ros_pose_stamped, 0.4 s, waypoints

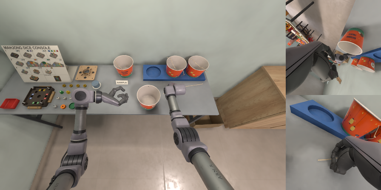R 678 -214 798, -5 11 -99, 99 -15 -7, 0, tips 15 41 109, 21 50 110, 5 44 71, -11 40 63, -27 38 57. L 523 91 1074, 67 -74 -3, 60 51 61, 5, tips 16 -32 108, 22 -60 110, 5 -44 74, -11 -40 66, -27 -37 60. Base. Head 0 62. Camera 224 0 1596, 47 0 -88, 0 -100 0
right_pose: {position: {x: 0.6781, y: -0.2145, z: 0.7976}, orientation: {x: -0.758, y: -0.649, z: -0.016, w: 0.058}}
right_gripper: {position: 0.0000}
right_thumb: {thumb_x: 0.0153, thumb_y: 0.0407, thumb_z: 0.1088}
right_index: {index_x: 0.0211, index_y: 0.0498, index_z: 0.1098}
right_middle: {middle_x: 0.0050, middle_y: 0.0436, middle_z: 0.0712}
right_ring: {ring_x: -0.0114, ring_y: 0.0400, ring_z: 0.0630}
right_little: {little_x: -0.0271, little_y: 0.0378, little_z: 0.0570}
left_pose: {position: {x: 0.5234, y: 0.0913, z: 1.0742}, orientation: {x: 0.490, y: 0.525, z: -0.063, w: 0.693}}
left_gripper: {position: 0.0048}
left_thumb: {thumb_x: 0.0156, thumb_y: -0.0321, thumb_z: 0.1081}
left_index: {index_x: 0.0221, index_y: -0.0603, index_z: 0.1097}
left_middle: {middle_x: 0.0050, middle_y: -0.0435, middle_z: 0.0744}
left_ring: {ring_x: -0.0113, ring_y: -0.0396, ring_z: 0.0657}
left_little: {little_x: -0.0269, little_y: -0.0371, little_z: 0.0597}
base: {forward: 0.0000, left: 0.0000, turn_left: 0.000}
head: {pan: 0.001, tilt: 1.083}

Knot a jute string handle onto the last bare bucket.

right_pose: {position: {x: 0.6764, y: -0.2148, z: 0.8209}, orientation: {x: -0.758, y: -0.649, z: -0.016, w: 0.058}}
right_thumb: {thumb_x: 0.0165, thumb_y: 0.0486, thumb_z: 0.1048}
right_index: {index_x: 0.0201, index_y: 0.0424, index_z: 0.1048}
right_middle: {middle_x: 0.0050, middle_y: 0.0437, middle_z: 0.0662}
right_ring: {ring_x: -0.0114, ring_y: 0.0411, ring_z: 0.0581}
right_little: {little_x: -0.0271, little_y: 0.0378, little_z: 0.0538}
left_pose: {position: {x: 0.5231, y: 0.0913, z: 1.0742}, orientation: {x: 0.490, y: 0.525, z: -0.063, w: 0.693}}
left_thumb: {thumb_x: 0.0155, thumb_y: -0.0315, thumb_z: 0.1076}
left_index: {index_x: 0.0220, index_y: -0.0605, index_z: 0.1098}
left_middle: {middle_x: 0.0050, middle_y: -0.0435, middle_z: 0.0745}
left_ring: {ring_x: -0.0113, ring_y: -0.0393, ring_z: 0.0659}
left_little: {little_x: -0.0271, little_y: -0.0370, little_z: 0.0597}
base: {forward: 0.0000, left: 0.0003, turn_left: 0.000}
